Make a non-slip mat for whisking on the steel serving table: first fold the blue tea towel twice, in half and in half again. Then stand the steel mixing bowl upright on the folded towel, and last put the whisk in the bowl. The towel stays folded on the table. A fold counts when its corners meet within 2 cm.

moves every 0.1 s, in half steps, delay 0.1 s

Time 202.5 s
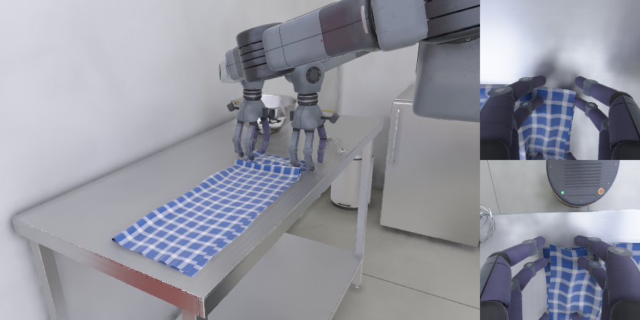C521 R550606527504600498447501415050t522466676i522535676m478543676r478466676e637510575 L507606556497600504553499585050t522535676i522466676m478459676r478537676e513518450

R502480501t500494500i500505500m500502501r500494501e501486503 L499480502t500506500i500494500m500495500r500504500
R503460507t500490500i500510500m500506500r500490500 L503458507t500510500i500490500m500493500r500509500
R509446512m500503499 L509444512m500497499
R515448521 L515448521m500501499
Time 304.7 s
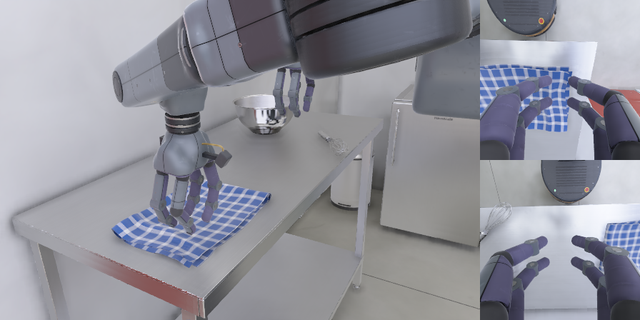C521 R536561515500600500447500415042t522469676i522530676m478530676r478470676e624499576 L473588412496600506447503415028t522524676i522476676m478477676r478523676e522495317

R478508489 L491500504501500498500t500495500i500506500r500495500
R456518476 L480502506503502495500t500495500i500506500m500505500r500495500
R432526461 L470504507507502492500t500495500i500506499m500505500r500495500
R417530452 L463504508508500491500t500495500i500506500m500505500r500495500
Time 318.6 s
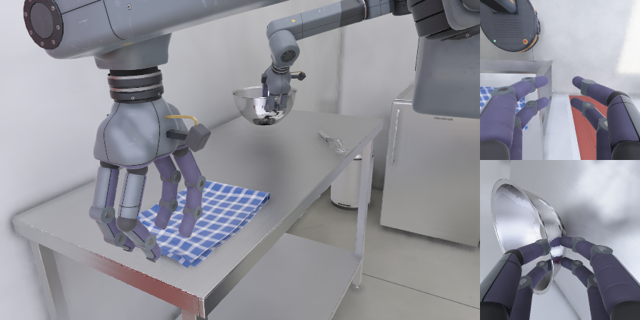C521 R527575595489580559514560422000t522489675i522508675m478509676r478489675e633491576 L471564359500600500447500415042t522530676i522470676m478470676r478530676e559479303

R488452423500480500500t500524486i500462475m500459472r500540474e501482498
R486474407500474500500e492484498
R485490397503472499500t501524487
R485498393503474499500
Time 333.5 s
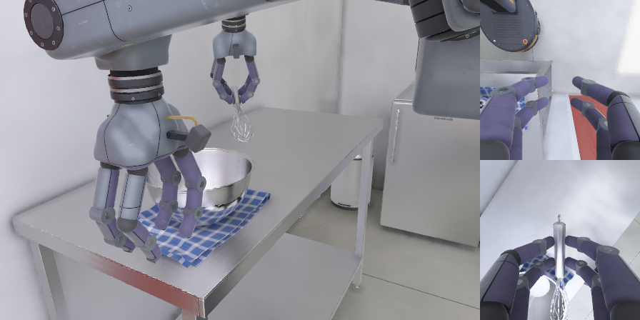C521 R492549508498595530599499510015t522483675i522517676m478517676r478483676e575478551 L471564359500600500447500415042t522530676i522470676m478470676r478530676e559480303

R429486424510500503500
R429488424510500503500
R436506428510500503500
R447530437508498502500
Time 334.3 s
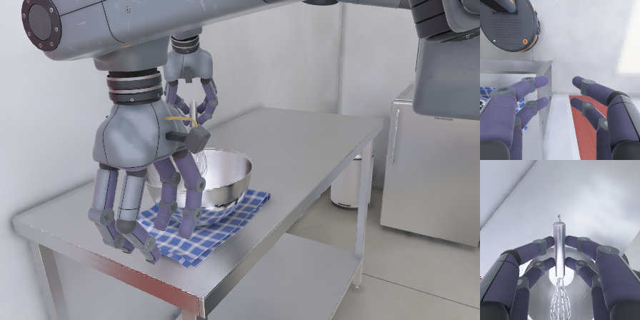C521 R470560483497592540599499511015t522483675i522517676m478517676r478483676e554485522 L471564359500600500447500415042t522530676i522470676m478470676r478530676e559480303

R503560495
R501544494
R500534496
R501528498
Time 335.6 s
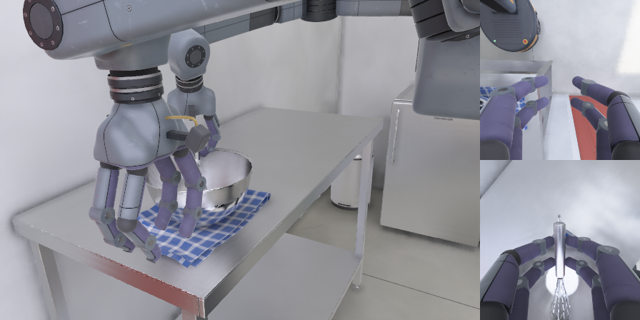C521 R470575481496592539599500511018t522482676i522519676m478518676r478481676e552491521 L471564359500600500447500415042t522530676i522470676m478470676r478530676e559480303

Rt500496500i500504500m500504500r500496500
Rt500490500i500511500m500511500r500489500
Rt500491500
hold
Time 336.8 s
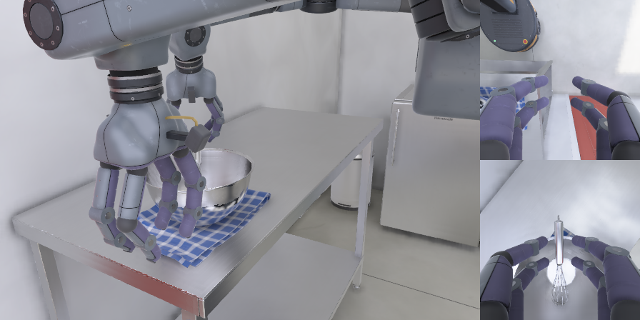C521 R472561477496592539599500511042t522470676i522531676m478530676r478470676e553483522 L471564359500600500447500415042t522530676i522470676m478470676r478530676e559480303

R562442498
R573450502
R574454505
R568460504
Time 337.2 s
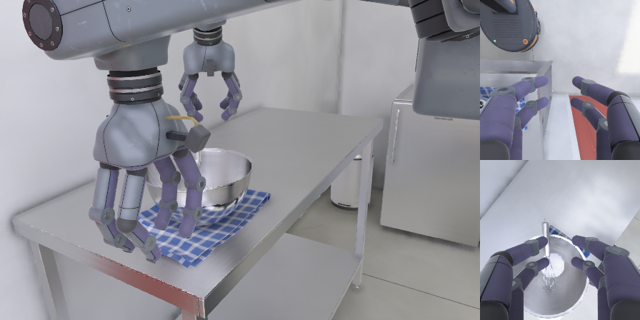C521 R484550476495592539599501511042t522470676i522531676m478531676r478470676e558477529 L471564359500600500447500415042t522531676i522470676m478470676r478530676e559480303

R550472502e520474521
R529484502e512474507
R513492501
hold
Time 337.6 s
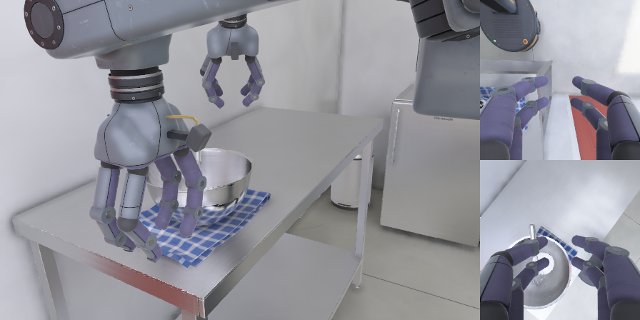C521 R495543477495592539599501511042t522470676i522531676m478531676r478470676e563471534 L471564359500600500447500415042t522530676i522470676m478470676r478530676e559480303

hold
hold
hold
hold
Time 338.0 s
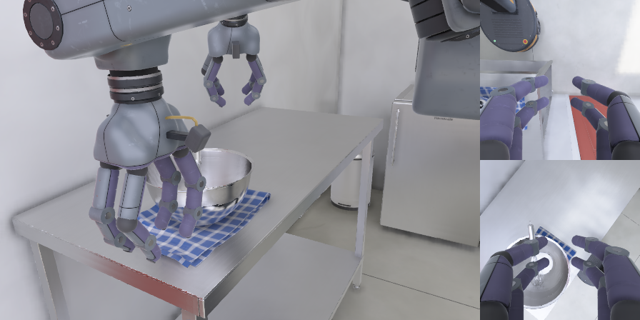C521 R495543477496592539599500511042t522470676i522531676m478531676r478470676e563471534 L471564359500600500447500415042t522531676i522470676m478470676r478530676e559480303

hold
hold
R500500500
hold
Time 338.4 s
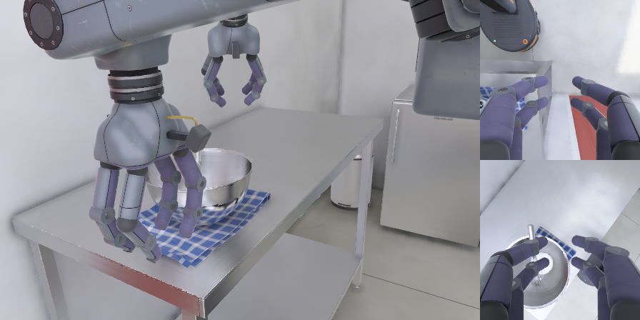C521 R495543477496592539599500511042t522470676i522531676m478531676r478470676e563471534 L471564359500600500447500415042t522531676i522470676m478470676r478530676e559480303

hold
hold
hold
hold
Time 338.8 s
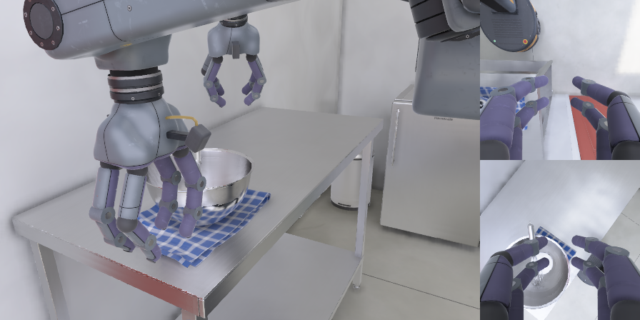C521 R495543477496592539599500511042t522470676i522531676m478531676r478470676e563471534 L471564359500600500447500415042t522530676i522470676m478470676r478530676e559480303

done
